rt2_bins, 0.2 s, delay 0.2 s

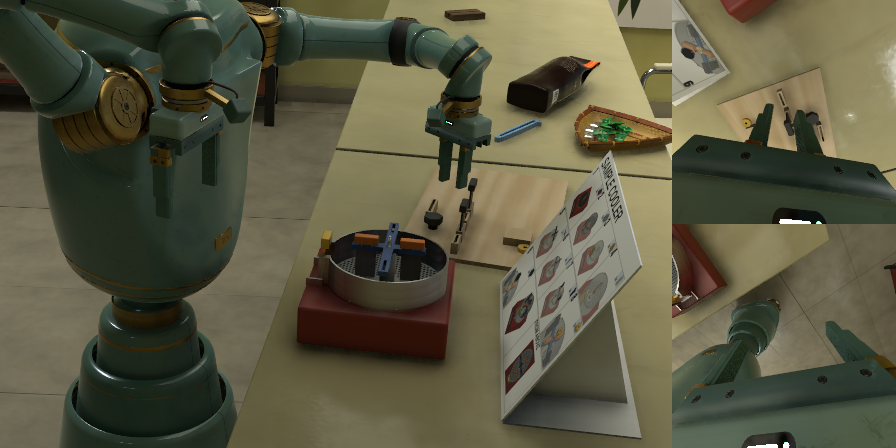R 280 -338 310, 0 0 -100, 0 -100 0, 110. L 477 244 158, 0 0 -100, -91 42 0, 30. Base. Camera 958 -1521 897, -33 84 -42, 92 39 5

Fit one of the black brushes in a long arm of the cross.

0 128 128 128 128 128 128 0 126 160 124 127 128 155 193 128 128 128
